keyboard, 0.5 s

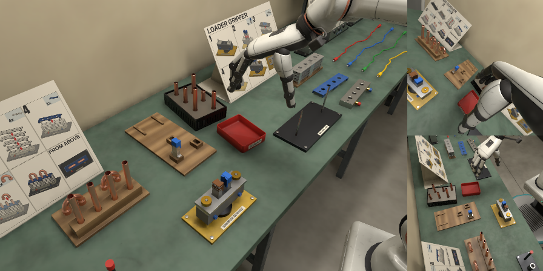R 156 460 699, 0 100 0, -88 0 47, 136, tips 21 -15 175, 29 149 177, 6 139 178, -18 146 173, -40 146 146. Base. Camera 724, 1 66 75, 100 -1 0

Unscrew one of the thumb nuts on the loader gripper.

> x37 index -4 0 -1 middle 3 -56 -63 ring 3 -74 -77 little 9 -84 -60
